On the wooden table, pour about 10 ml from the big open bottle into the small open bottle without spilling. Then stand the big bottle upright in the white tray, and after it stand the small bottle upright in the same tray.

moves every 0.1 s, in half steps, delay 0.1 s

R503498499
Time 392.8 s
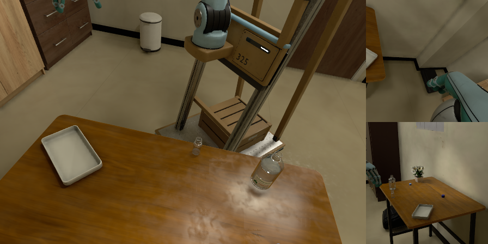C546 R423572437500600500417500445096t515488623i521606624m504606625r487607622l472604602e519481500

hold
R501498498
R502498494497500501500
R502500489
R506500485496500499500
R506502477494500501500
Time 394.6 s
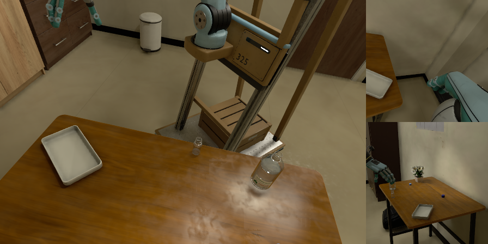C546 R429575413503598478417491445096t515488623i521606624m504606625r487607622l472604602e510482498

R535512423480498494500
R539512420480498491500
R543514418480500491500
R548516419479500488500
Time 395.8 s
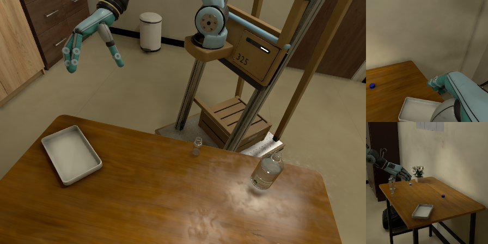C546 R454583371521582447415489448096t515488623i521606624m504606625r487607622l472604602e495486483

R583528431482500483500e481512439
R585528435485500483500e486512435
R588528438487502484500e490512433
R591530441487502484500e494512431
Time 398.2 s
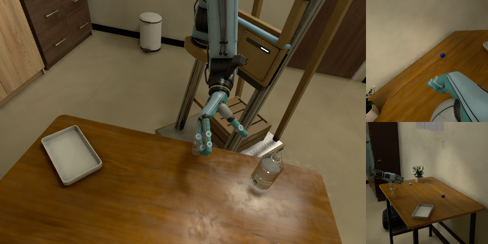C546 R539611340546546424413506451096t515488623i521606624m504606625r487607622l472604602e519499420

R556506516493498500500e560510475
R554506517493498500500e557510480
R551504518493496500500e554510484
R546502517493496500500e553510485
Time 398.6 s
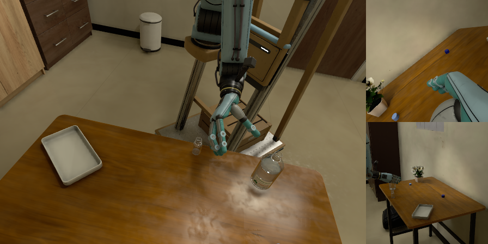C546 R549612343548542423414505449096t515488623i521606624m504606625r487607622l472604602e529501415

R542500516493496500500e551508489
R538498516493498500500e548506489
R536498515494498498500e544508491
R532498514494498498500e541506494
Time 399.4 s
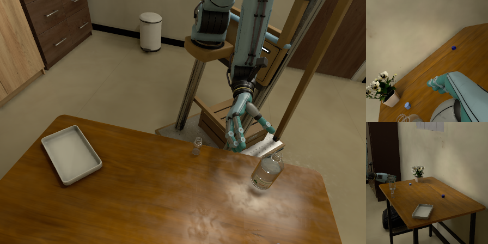C546 R561612347551536422416502446096t515488623i521606624m504606625r487607622l472604602e544503412

R514496507e518504498
R511496505e514502500
R507496504497498501500
R503498502
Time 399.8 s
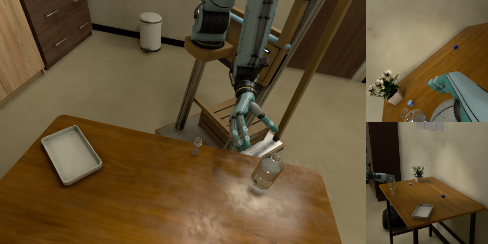C546 R564612348552535422416501445096t515488623i521606624m504606625r487607622l472604602e548504412

hold
R502498501500500500500
hold
hold
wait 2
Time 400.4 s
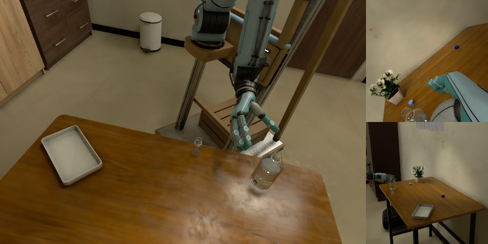C546 R564612349552534422417500445096t515488623i521606624m504606625r487607622l472604602e548504412

R501498503
R501496503
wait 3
R503502499
R505504496
R508512491
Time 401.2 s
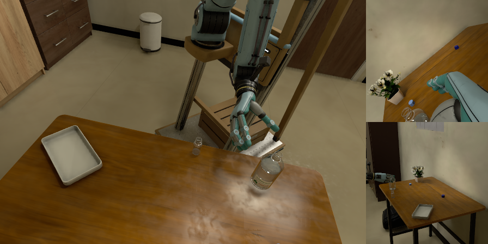C546 R564612349552534422417500445096t515488623i521606624m504606625r487607622l472604602e548504412

R511516488
R513524485
R515528481
R517530478
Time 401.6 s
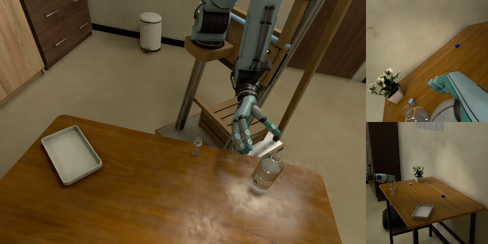C546 R566614347552534422417500445096t515488623i521606624m504606625r487607622l472604602e549507409

R516532477
R517530475
R518530473
R520528475
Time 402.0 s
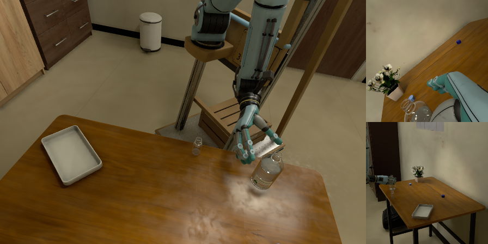C546 R568620343552534422417500445096t515488623i521606624m504606625r487607622l472604602e551512404

R520528475
R517524478
R516522480
R515520481
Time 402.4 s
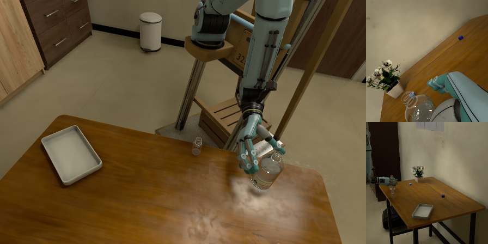C546 R571625338552534422417500445096t515488623i521606624m504606625r487607622l472604602e552517400

R512518482
R510516485e514518490
R508514488
R507508493
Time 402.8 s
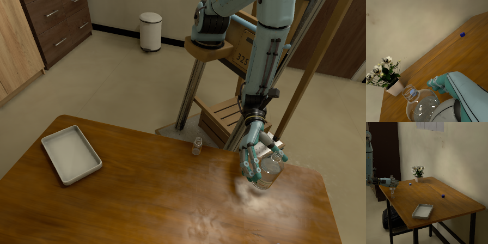C546 R573628335552534422417500445096t515488623i521606624m504606625r487607622l472604602e554521397

R503504495
hold
hold
hold
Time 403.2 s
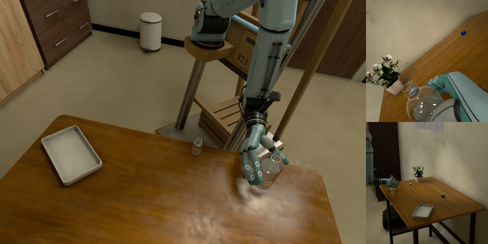C546 R574630333552534422417500445096t515488623i521606624m504606625r487607622l472604602e555522397

Rt500502501i500499501m500498500r500498500l500499501
Rt500505501i500495501m500495500r500495500l500497502
Rt500504501i500495501m500495500r500495500
Rt500504501i500494501m500495500r500495500l500497501
Rt500506500i500494500m500495500r500495500l500497502
Rm500495500r500495500l500499501
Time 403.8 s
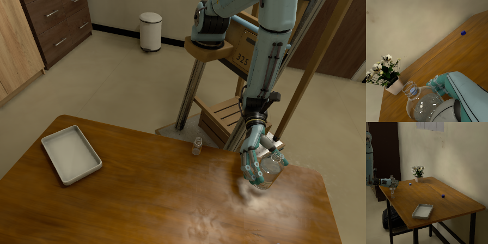C546 R574630333552534422417500445092t515493624i521600625m504601625r488601622l472601604e555522397

Rt500504500i500496500m500495500r500495500l500501500
Rt500505500i500495500m500495500r500495500l500499501
Rt500505500i500495500m500495500r500495500l501496502
Rt500505500i500496500m500495500r500495500l500497502
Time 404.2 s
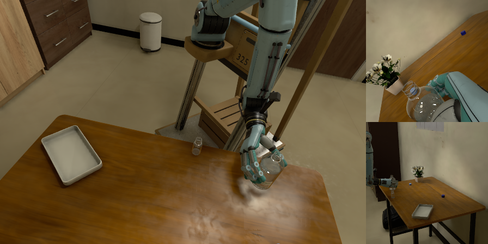C546 R574630333552534422417500445079t515499624i521593626m504594625r488594622l472600605e555522397

Rt500505500i500495500m500495500r500495500l500497501
Rt500505500i500495500m500495500r500495500l500496502
Rt500504500i500495500m500495500r500495500l500495502
Rt500504500i500495500m500495500r500495500l500495501
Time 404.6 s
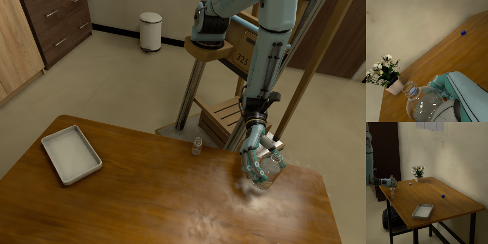C546 R574630333552534422417500445066t515506624i521586625m504588625r488588622l473593608e555522397

Rt500504500i500495500m500495500r500495500
Rt500504500i500495500m500495500r500495500l500495500
Rt500504500i500495500m500495500r499500500l500495500
Rt500504500i500495500m500495500r500501500l500495500
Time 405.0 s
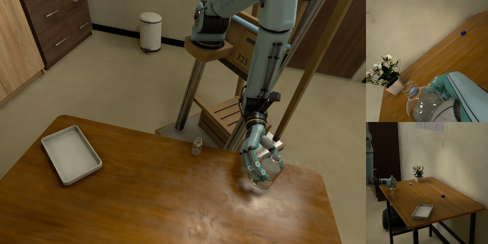C546 R574630333552534422417500445055t515511624i521580625m504581625r488582622l473587609e555522397

Rt500499500i500499500m499500500r500499500l500495500
Rt500510499i500495499m500498499l500493500
Rt501522497i500490499m500495499r500497500l500495500
Rt502530494i500486497m500492498r500496500
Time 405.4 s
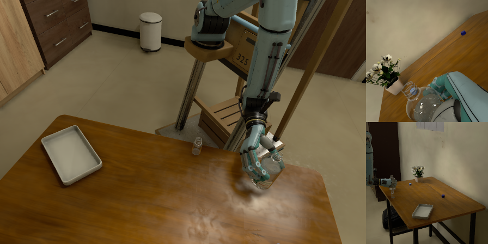C546 R574630333552534422417500445052t515512624i521578625m504580625r487582622l473579609e555522397

Ri500486497r500495499
Rt501529494i499483497m500489498l500498500
Rt501528494
Rl501497500
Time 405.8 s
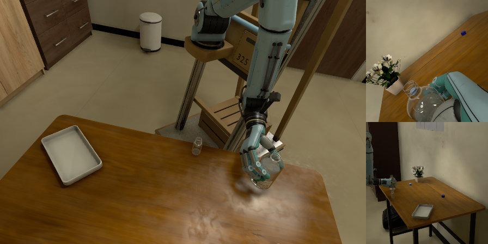C546 R574630333552534422417500445048t516515624i521577625m504579625r487581621l472578609e555522397

hold
hold
hold
R501496503
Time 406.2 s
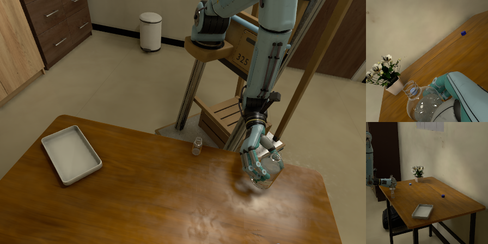C546 R574630333552534422417500445048t516514624i521576625m504578625r487581621l472577609e555522397

R501492503
R501486503
R501482503
R501478503
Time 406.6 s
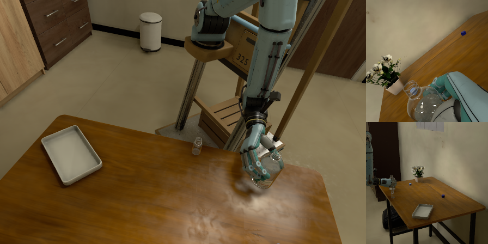C546 R574629334552534422417500445048t516514624i521576625m503578625r487581621l472577609e555522397

R501474503
R498470503t500529493m501491498r501496500
R495468504
R492466504
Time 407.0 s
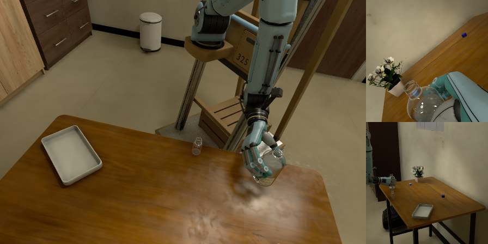C546 R574626334552534422417500445048t516514624i520576625m503578625r487581621l472577609e554518399

R492464504
R492462504
R491460506
R489460505500502500500
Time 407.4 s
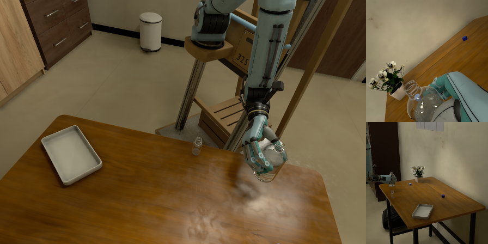C546 R573620334552534422417500445048t516514624i521576625m504578625r487581622l472577609e552514403

R486460507500504500500
R484460509500506500500
R482460512500506500500
R481460514500508500500t499529494
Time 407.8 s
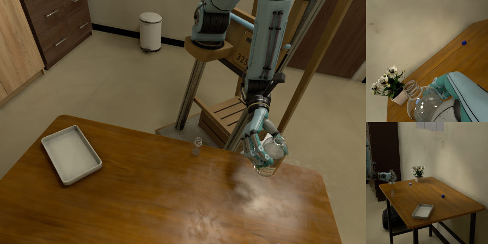C546 R571614335550534421416500446048t516514624i521576625m504578625r487581622l472577609e550508408

R477462516499510502500
R475462515499512502500
R472464517501514503500
R469466518502516504500
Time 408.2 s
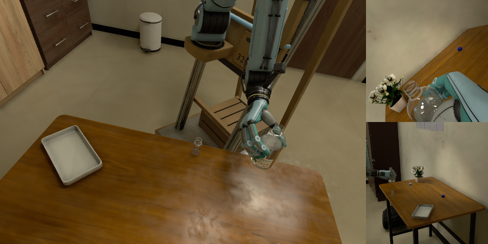C546 R567608337546534418413500451048t515514624i521576625m504578625r487581622l472577609e549503414

R467468521503518507500
R465470523503520507500
R464472524503520509500
R463476526505522511500
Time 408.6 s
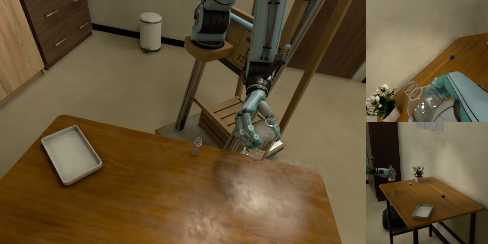C546 R561603340537536414409498460048t515514624i521576625m504578625r487581622l472577609e549498420

R463480526505524513500
R463484526507524514500
R462486525509526516500
R459488525510526517500
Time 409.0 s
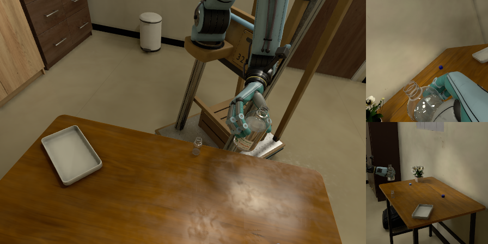C546 R554600344523541412404492472048t515514624i521576625m504578625r487581622l472577609e550495424

R459490528510526517500
R458492530513526516500e513492516
R457496531515526517500e513494513
R455498530517526518500
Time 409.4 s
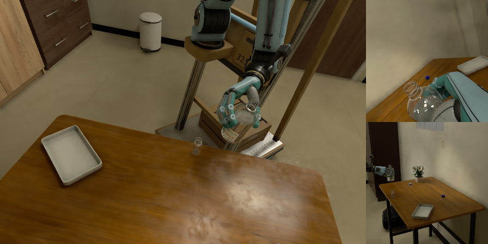C546 R546599348505548412402485485048t515514624i521576625m504578625r487581622l472577609e551493427

R455502527517524518500
R453506526517524518500
R455508527519522518500
R457510529519522518500
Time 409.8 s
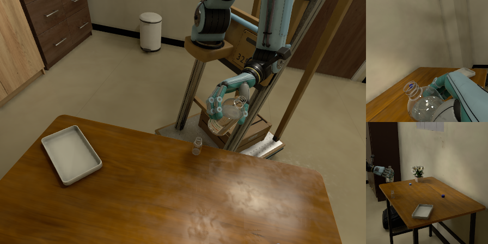C546 R538600353488556418403475498048t515514624i521576625m504578625r487581622l472577609e552493428

R459512528519518518500
R462516527520516516500
R463518526520514516500
R465518527520514516500
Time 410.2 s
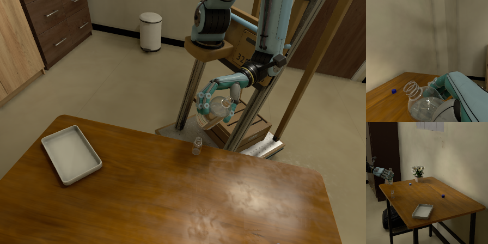C546 R530602357473562427406465505048t515514624i521576625m504578625r487581622l472577609e553494426

R468522526522512515500
R470524526522508515500
R473526523520506513500
R475526522518504512500
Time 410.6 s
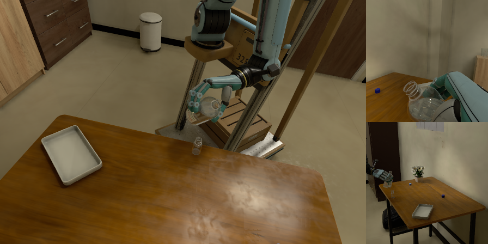C546 R524607362463568437410457506048t515514624i521576625m504578625r487581622l472577609e553496423

R478526521518502512500
R479526520517500511500
R480528518517500511500
R483528515515500510500
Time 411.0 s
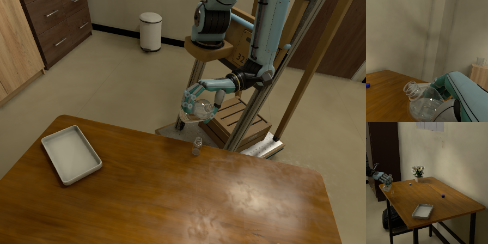C546 R520612366457571445414450503048t515514624i521576625m504578625r487581622l472577609e554500419

R485526514513500509500
R488526511513500509500
R489526509512500508500
R490526508510500507500
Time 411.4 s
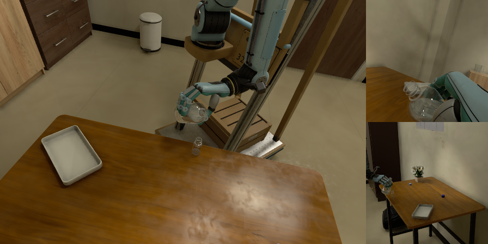C546 R517617368453573451416445498048t515514624i521576625m504578625r487581622l472577609e554503414

R493524507508500506500
R496522507508500506500
R497520505508500506500
R499516504507500504500
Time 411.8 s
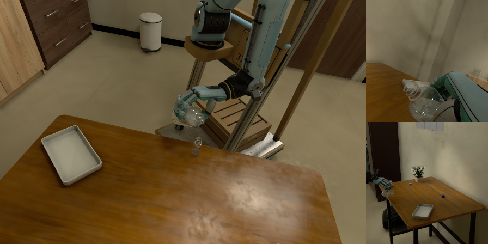C546 R515621369450574454419442495048t515514624i521576625m504578625r487581622l472577609e555507410

R501514503505500503500
R501512503505500503500
R501510503
R501508503
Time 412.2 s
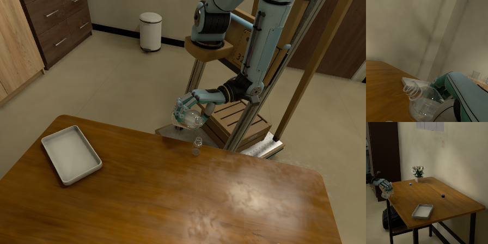C546 R515624369449574457420441493048t515514624i521576625m504578625r487581622l472577609e556510407

R501506503502500501500
hold
hold
hold
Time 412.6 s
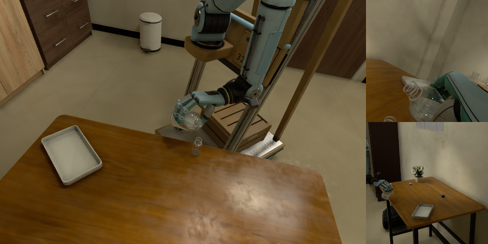C546 R515626370448574458420440492048t515514624i521576625m504578625r487581622l472577609e557512406

R500498500
R500498500502500501500
hold
R499500502503500502500
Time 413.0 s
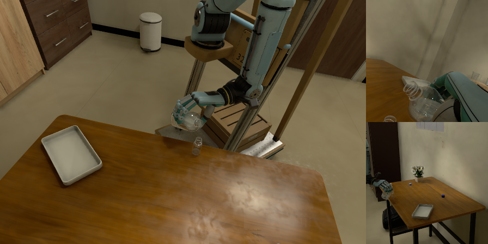C546 R515626369448574458421440492048t515514624i521576625m504578625r487581622l472577609e557512405

R499502502505500503500
R502504501505500503500
R502504501507500504500
R502504501507500504500
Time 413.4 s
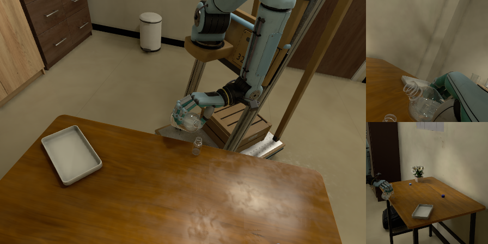C546 R514627369447574460421439491048t515514624i521576625m504578625r487581622l472577609e557513405

R501506503507500504500
R499506504507500504500
R498506503507500504500
R498508503508500506500
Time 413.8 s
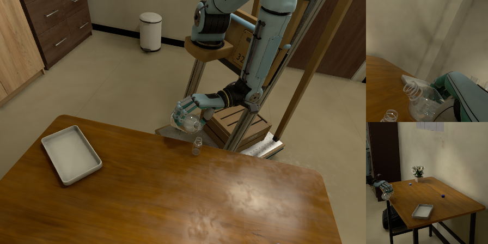C546 R514628370445575463423437489048t515514624i521576625m504578625r487581622l472577609e557514403

R498508503508500506500
R499508502508500506500
R499508502508500506500
R501508503508500506500
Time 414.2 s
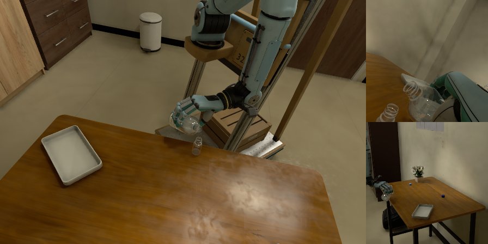C546 R514630370443574466425436486048t515514624i521576625m504578625r487581622l472577609e558516402

R501506503508500506500
R501506503507500504500t502531493i500483497m500490498l500498500
R501506503507500504500
R499504504505500503500
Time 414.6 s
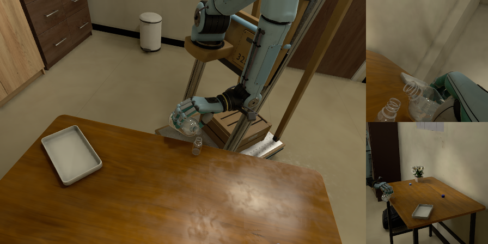C546 R514632370440574469427434483048t516514624i521576625m504578625r487581622l472577609e559518400

R501502503505500503500
R501502503
R503502502503500502500
hold
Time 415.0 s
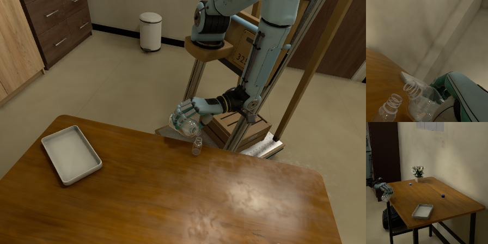C546 R513633370439574471428433481048t517514624i521576625m503578625r488580622l472576609e559520400

hold
hold
hold
hold
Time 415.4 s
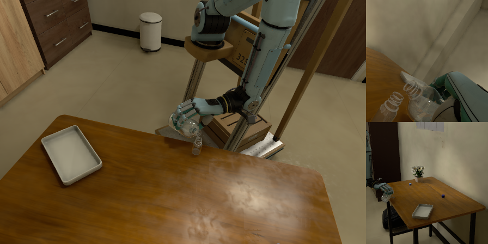C546 R514633371438574472429433480048t517514624i521576625m503578625r488580622l472576609e560520399

hold
hold
hold
hold
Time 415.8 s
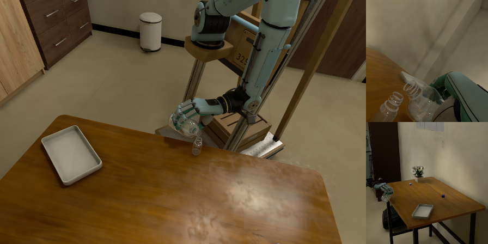C546 R514633371438574472428433480048t517514624i521576625m503578625r488580622l472576609e560520399

hold
R500498500502500501500
hold
R502500501
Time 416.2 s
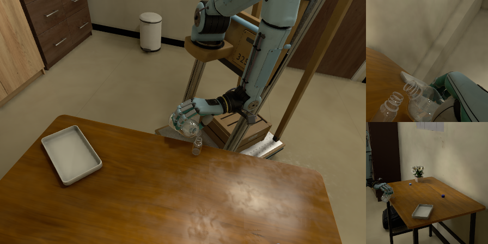C546 R514633371438574472429433480048t517514624i521576625m503578625r488580622l472576609e560520399

R502500501502500501500
R502498501503500502500
R502498501
R502496501503500502500
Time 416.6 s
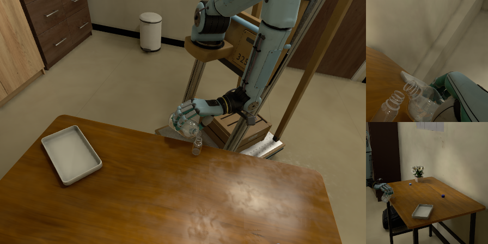C546 R514634370438574473429433480048t517514624i521576625m503578625r488580622l472576609e560521399

R502498501503500502500
R502498501503500502500
R501498503503500502500
hold
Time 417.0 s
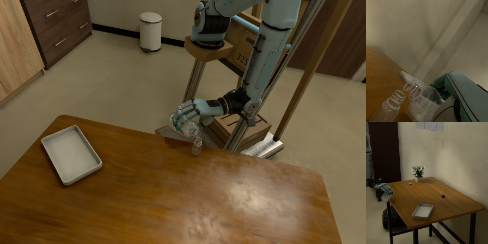C546 R514634370437573474430432478048t517514624i521576625m503578625r488580622l472576609e560521399

hold
R503496502502500501500
hold
hold
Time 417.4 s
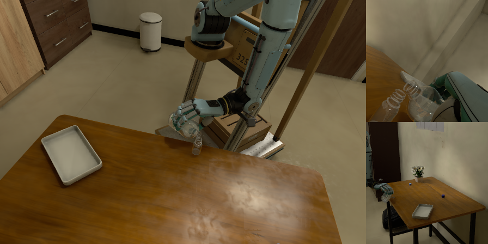C546 R514634371436573475430432478048t517514624i521576625m503578625r488580622l472576609e560521399

hold
hold
hold
hold
